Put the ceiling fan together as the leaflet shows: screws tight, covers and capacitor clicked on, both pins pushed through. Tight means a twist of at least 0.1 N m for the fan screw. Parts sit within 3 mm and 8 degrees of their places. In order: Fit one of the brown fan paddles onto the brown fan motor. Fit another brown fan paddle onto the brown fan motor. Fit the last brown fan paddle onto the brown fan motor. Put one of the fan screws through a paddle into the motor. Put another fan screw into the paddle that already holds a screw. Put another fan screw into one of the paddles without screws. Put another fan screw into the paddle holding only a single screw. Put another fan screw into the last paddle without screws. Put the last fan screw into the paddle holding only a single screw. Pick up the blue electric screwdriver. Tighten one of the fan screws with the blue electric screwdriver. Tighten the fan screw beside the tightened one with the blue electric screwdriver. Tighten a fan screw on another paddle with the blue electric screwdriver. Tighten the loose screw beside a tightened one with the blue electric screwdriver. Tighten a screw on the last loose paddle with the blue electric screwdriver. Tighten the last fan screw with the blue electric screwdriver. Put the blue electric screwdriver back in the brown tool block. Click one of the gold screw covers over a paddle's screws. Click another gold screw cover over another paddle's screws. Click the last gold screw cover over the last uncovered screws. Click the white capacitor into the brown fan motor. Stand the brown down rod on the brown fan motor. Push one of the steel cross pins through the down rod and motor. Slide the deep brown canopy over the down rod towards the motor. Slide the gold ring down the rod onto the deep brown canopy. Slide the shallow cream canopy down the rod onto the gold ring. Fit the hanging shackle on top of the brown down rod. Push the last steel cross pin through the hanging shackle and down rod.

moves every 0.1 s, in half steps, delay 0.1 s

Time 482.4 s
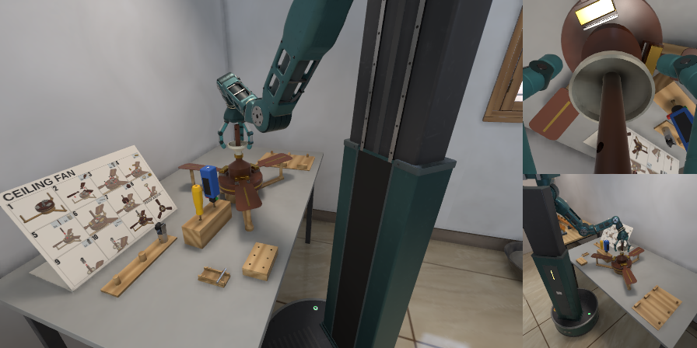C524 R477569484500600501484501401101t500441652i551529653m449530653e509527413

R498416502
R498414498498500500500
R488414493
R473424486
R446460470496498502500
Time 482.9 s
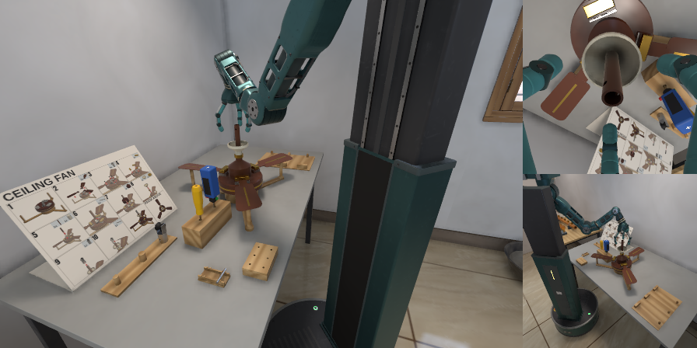C524 R475547484500600501484501401102t500441652i551529653m449530653e504522418

R423500452494496502500
R414524439
R415530433496496502500
R421532432496496502500
R425534432498496500500
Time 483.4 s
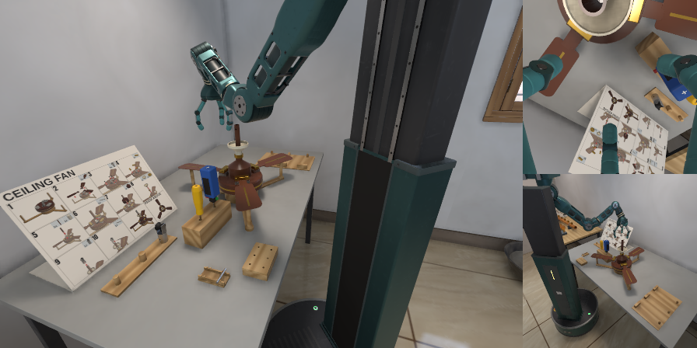C524 R456549470499600497487497401102t500441652i551529653m449530653e494521411

R429534428498496500500
R432536421498496500500
R434536419498496500500
R438534421500494500500
R442534419500494500500
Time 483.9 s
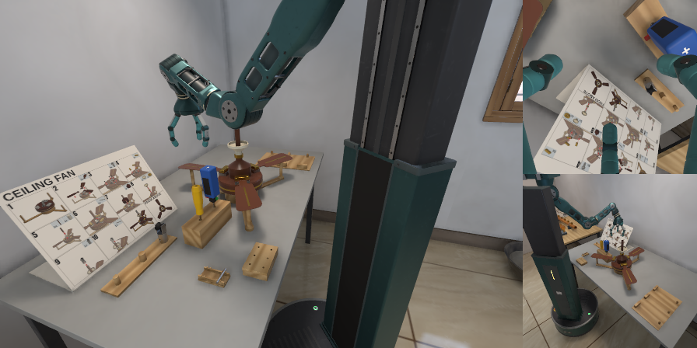C524 R437558450500600496490496401102t500441652i551529653m449530653e488522401

R448536416500494500500
R453538410500494500500
R457540408502494500500
R461542411502494500500
R463544411502494500500
